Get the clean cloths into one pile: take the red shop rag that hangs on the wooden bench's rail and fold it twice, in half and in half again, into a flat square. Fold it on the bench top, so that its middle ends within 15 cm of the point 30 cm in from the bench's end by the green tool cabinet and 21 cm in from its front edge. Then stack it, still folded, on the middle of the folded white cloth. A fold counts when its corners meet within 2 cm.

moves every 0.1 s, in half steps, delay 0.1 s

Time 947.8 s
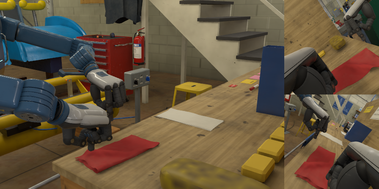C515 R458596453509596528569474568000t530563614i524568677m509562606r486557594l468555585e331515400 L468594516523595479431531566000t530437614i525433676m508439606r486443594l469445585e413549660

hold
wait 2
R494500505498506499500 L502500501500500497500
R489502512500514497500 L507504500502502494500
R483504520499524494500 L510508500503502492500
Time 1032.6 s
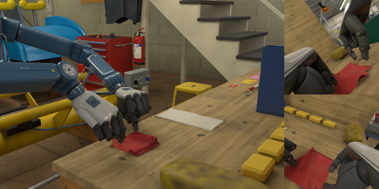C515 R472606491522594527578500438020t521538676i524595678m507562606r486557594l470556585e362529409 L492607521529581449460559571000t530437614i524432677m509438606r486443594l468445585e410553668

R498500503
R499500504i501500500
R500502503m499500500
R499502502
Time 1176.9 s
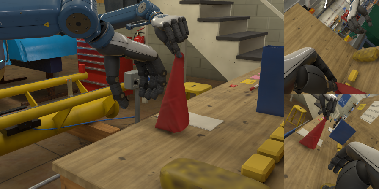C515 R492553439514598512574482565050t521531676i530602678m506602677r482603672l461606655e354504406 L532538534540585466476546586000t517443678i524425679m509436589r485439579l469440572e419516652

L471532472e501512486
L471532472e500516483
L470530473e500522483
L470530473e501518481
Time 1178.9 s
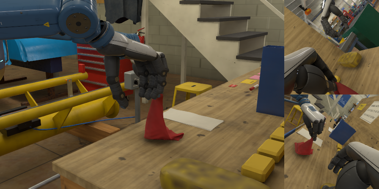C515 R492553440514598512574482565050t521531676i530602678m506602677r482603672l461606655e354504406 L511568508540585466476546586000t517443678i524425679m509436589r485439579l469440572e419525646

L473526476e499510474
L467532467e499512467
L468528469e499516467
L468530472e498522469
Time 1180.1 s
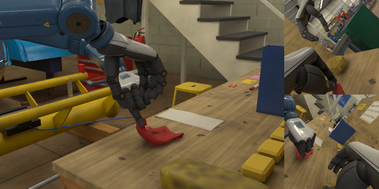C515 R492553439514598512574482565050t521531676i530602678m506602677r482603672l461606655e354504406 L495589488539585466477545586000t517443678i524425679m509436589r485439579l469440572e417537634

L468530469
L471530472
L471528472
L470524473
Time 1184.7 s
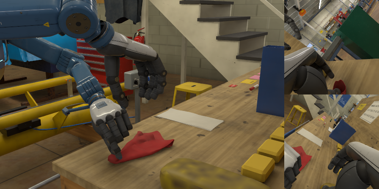C515 R492553439514598512574482565050t521531676i530602678m506602677r482603672l461606655e355503406 L477607466540585466477546586019t521462676i522405678m509438605r486443594l470445584e408559616

L497494500
L496494499
L497494498
L498494499
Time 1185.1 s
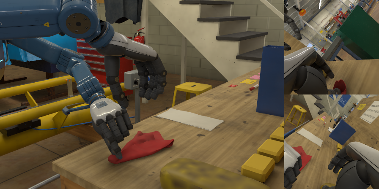C515 R492553439514598512574482565050t521531676i530602678m506602677r482603672l461606655e355503406 L477607465540585466477546586019t521462676i522405678m509438605r486443594l470445585e408558615

L497494500
L496492499
L494490498
L491486499
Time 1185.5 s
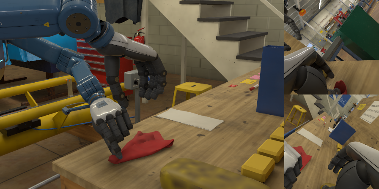C515 R492553439514598512574482565050t521531676i530602678m506602677r482603672l461606655e355503406 L477606464540585466477546586019t521462676i522405678m509438605r486443594l470445585e408558615

L487480501
L486474502
L487460511
R498498503 L486448522
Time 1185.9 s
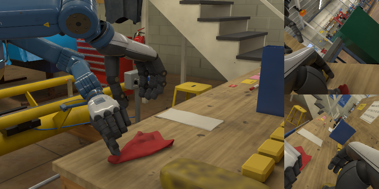C515 R492553439514598512574482565050t521531676i530602678m506602677r482603672l461606655e355503406 L476602464540585466477546586019t521462676i522405678m509438605r486443594l470445585e408557615

R501500506 L491444540499498502500e519476536
R505506511501500498500 L501450557496498505500e526460556
R513512517502500497500 L514464577493498507500e526460573
R518518520504500495500 L522482592490498510500e516482583
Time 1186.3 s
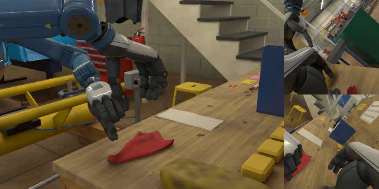C515 R493554440514598512573481565050t521531676i530602678m506602677r482603672l461606655e355504406 L474591472540585465475547585019t521462676i522405678m509438605r486443594l470445585e412553625

R521522522504500495500 L528492601487498511500e509494590
R521524522504500495500 L531496604487496511500
R521524525505500494500 L531498604489496512500
R522528531505502494500 L532504599489496512500
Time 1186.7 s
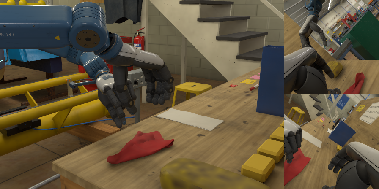C515 R498559445517597515573478565050t521531676i530602678m506602677r482603672l461606655e359504407 L480588492536583458470553579019t521462676i522405678m509438605r486443594l470445585e413553646

R527534541506502492500 L538514591489496509500
R529542555506500492500 L542526585490498507500
R533550568506500492500 L548536577493498507500
R533554578506500492500e546514521 L547540568493498507500
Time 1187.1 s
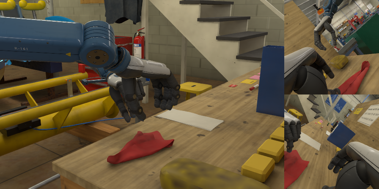C515 R504567453521596519572472564050t521531676i530602678m506602677r482603672l461606655e364506409 L488591512532582452465557574019t521462676i522405678m509438605r486443594l470445585e411552663

R529556583506500492500e550512523 L539536555494498505500
R524554584 L528524543496498505500
R518554584 L512510524
R514554587502502497500 L502502511
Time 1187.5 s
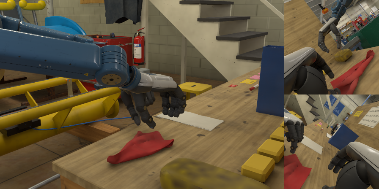C515 R512580471525594522570467563050t521531676i530602678m506602677r482603672l461606655e373508414 L497599523529580448461559571019t521462676i522405678m509438605r486443594l470445585e413543669

R512552585 L496500502500498500500
R509546576500500497500 L496498502
R505532558 L494498501500500500500
R502518538 L494496501
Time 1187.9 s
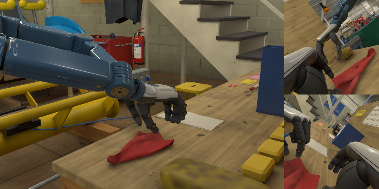C515 R515592488525594523570466562050t521531676i530602678m506602677r482603672l461606655e382511419 L498600525529581448460559570019t521462676i522405678m509438605r486443594l470445585e413543669

R499506519
hold
hold
hold
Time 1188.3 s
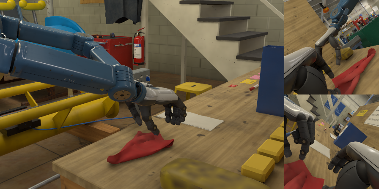C515 R516595493526594522570466562050t521531676i530602678m506602677r482603672l461606655e384512421 L498600525529581448461559570019t521462676i522405678m509438605r486443594l470445585e413542669

hold
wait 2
R496494502
hold
hold
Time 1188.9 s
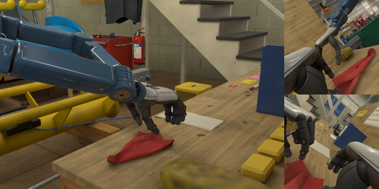C515 R516594493526594523570466562050t521531676i530602678m506602677r482603672l461606655e384512421 L498600525529581448461559570019t521462676i522405678m509438605r486443594l470445585e413542669

hold
Lt501500500i500498500
Lt525489500i500484501m499500511r500501502
Lt557465488i498441493m497483548r499499529l500501510
Lt570438466i507413476m494419571r494456571l494487544
Lt547421444i513420466m494358535r489381560l481437562
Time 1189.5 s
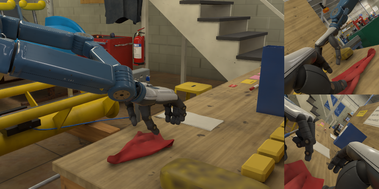C515 R516594493526594523570466562050t521531676i530602678m506602677r482603672l461606655e384512421 L498600525529581448461559570021t564442672i520367677m507432639r485445613l470446591e413542669

Lt506424439i515450467m500365487r490357511l472387527
Lt483449459i510478481r496405480l477398492
Lt494483483i504493493r501474487l487450479
Ri500499500 Lt497503504i496517516m499506505r501501501l496490491
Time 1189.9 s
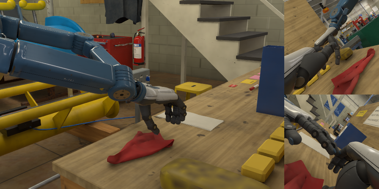C515 R516594493526594523570465562051t521531676i530603678m506602677r482603672l461606655e384512421 L497600525529581448461559571040t586355605i537299640m507289652r475303647l442334629e413542669

Lt497524518i487560538m497567528r501535519l500515511
Lt479541521i488606538m499630502r506604508l512559521
Lt462556510i493604519m503632448r509630457l525603491
Lt454558492i500574499m504577433r508592430l525592452
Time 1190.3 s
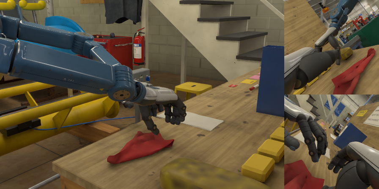C515 R516594493526594523570466562050t521531676i530602678m506602677r482603672l461606655e384512421 L498600525529581449461559571000t573386626i523379682m505393670r480381669l445372647e413541669

Li502534494r504533443l527545439
Lt482518491i501510498r501504480
Lt493506497i500505499m500501493r500501491l500500489
Rt501500500i500502500 Lt496503498r500499493l500500497
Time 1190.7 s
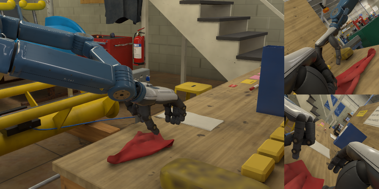C515 R516594493526594523570466562050t521531676i530602678m506602677r482603672l461606655e384512421 L498600525529581448461559570000t533434615i524428678m509438611r486444600l468445587e413542669

Rt525511500i501520501m500508503r500502501 Lt498503499
Rt560540488i503553494m500539505r499517502l498507500 Lt498502499
Rt572568465i506579476m500571497r497547500l491528495
Rt547586443i506573465m500589476r494586477l487546485 Lt499500500
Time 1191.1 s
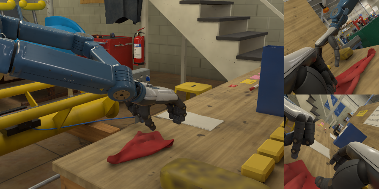C515 R516594493526594523570466562059t566553673i532639677m506627683r482613674l459610655e384512421 L498600525529581448461559570000t530437614i524432677m508438606r486443594l469445585e413542669

Rt501581439i505546469m501567471r495574472l486554471
Rt481551462i502520482r497544475l492535478
Rt491518485i501506494r499513489l498515488
Rt493499504i495485515m499487509r500499500l500502498
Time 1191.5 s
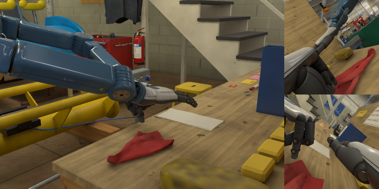C515 R516594493526594523570465562039t585644607i537701641m506708655r476697648l444668628e384512420 L498600525529581448461559570000t530437614i524432677m508438606r486443594l469445585e413542669

Rt495478515i487441538m499434525r501459522l501488509
Rt480459519i486396539m500373496r505397515l508439520
Rt466442509i493390519m503378449r509370463l520396490
Rt454441492i499430501m504426429r508407426l520406452
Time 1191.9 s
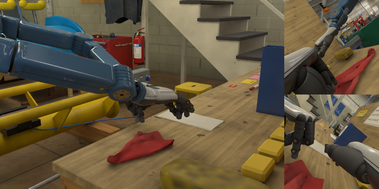C515 R516594493526594522570466562000t571615625i523621683m505605670r479621670l448627648e384512421 L498600525529581448461559570000t530437614i524432677m508438606r486443594l469445585e413542669

Rt466459489i501474496r505465435l525456438
Rt484481493i500495499l509493468
Rt493494498m500499495r500500493l501499490
R498498503t497497498i501493498l501500496 L494500501
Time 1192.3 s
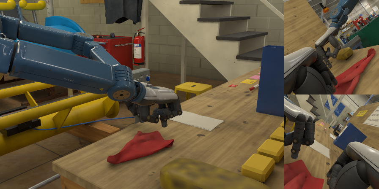C515 R516594493526594522570466562000t533566615i524574679m509562608r486557595l469555588e384512420 L498600525529581448461559570000t530437614i524432677m508438606r486443594l469445585e413542669

R497506510l500500496 L494504498
R496516519 L495510494
R495528528 L497520488
R494538533 L496526485
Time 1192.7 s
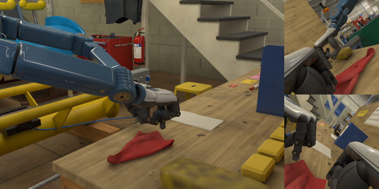C515 R516597495526594523570466562000t530563614i524568677m509562605r486557594l469555585e385513421 L498602524529581448461559570000t530437614i524432677m508438606r486443594l469445585e413543668

R494542535 L494528484
R494538533 L495526489
R494530523 L496524495
R495524514 L495522496
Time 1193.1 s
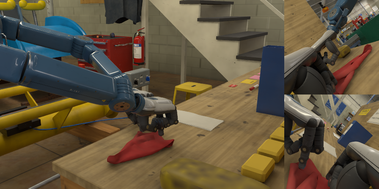C515 R515607502526594522570466563000t530563614i524568677m509562605r486557594l469555584e388516424 L498608521529581448461559570000t530437614i524432677m508438606r486443594l469445585e413546664

R496520505 L494522498
R498518503 L494520501
R498514503 L496514502
R498508503 L496508502
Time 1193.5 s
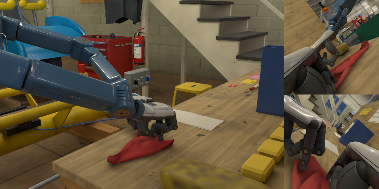C515 R515612503526594522570466562000t530563614i524568677m509562605r486557594l469555584e389520425 L498614520529581448461559570000t530437614i524432677m508438606r486443594l469445585e413548662

hold
hold
hold
hold
R504496495
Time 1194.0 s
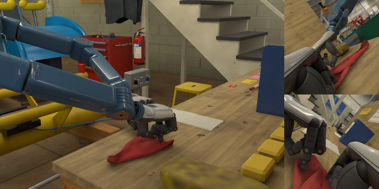C515 R515613503526594522570466562000t530563614i524568677m509562605r486557594l469555584e389522425 L498614520529580448461559570000t530437614i524431677m508438606r486443594l469445585e413549662

R511496488
R513498485e510516510
R512498487e510516510
R514496488e512520511 Li500501499
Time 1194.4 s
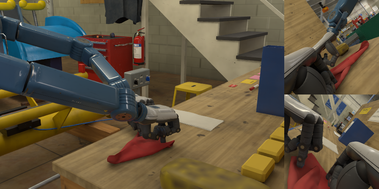C515 R517613500526594522570466563000t530563614i524568677m509562605r486557594l469555584e390523425 L498614520529580448461559570000t530437614i524431677m508438606r486443594l469445585e413549662

R513496485
R513496485 Li500502499
R513496485 Li500497501
R514496488 Li500503499
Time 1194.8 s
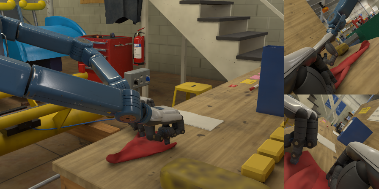C515 R521613496526594523570466563000t530563614i524568677m509562605r486557594l469555584e390525426 L498614520529580448461559570000t530437614i524431677m508439606r486443594l469445585e413549661

R512498487 Li500498501
R513498485 Li500502499
R516498482 Li501503499
R516498482 Li502511496
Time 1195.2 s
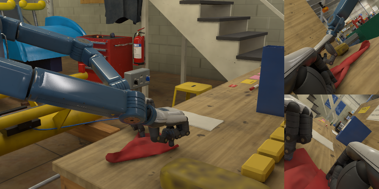C515 R524613493526594522570466563000t530563614i524568677m509562605r486557594l469555584e391528427 L498614520529580448461559570000t530437614i524429677m508439606r486443594l469445585e413549662

R516496482
R516496482 Li502512495
R514498483e513530517 Li502512495
R507500490e508526513 Li502512495
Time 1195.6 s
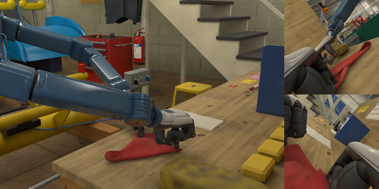C515 R528613488526594523570466563000t530563614i524568677m509562605r486557594l469555584e393530429 L498613520529580448461560570000t530437614i525436675m508439606r486443594l469445585e413549661

Re506514509 Li502513495
Li502511495
Li502510495
Li502508496
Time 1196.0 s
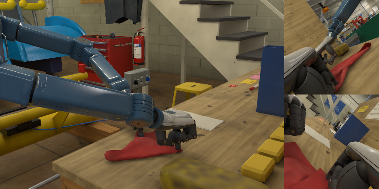C515 R529613487526594522570466562000t530563614i524568677m509562605r486557594l469555584e393532429 L498613520529580448461560570000t530438614i526440674m508439606r486443594l469445585e413549662

Li500504498
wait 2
R499496502 Li500504498
R499486502 Li500503498
R499478502
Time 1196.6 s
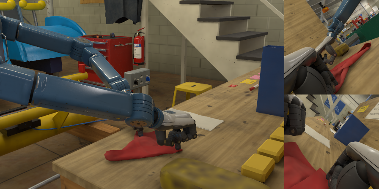C515 R529613487526594522570466562000t530563614i524568677m509562605r486557594l469555584e393532429 L498613520529580448461560570000t530438614i526440674m508439606r486443594l469445585e413549662

R498472503
R496472505
R497482515 Li501505498
R493492527
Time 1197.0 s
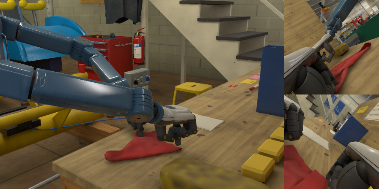C515 R529609488526594522570466562000t530563614i524568677m509562605r486557594l469555584e392530428 L498613520529580448461560570000t530437614i526440673m508439606r486443594l469445585e413549662

R490500535e510498510 Li501506497
R491500530e515498511 Li501506497
R493506520e512506511 Li501507497
R497512508e509516511
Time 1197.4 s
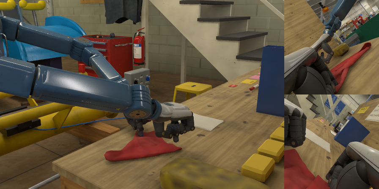C515 R528608493526594522570466562000t530563614i524568677m509562605r486557594l469555584e393528429 L498613520529580448461560570000t530437614i526440673m508439606r486443594l469445585e413549661

R499516502e511520513 Li501507497
R499514502
R498510503
R498506503
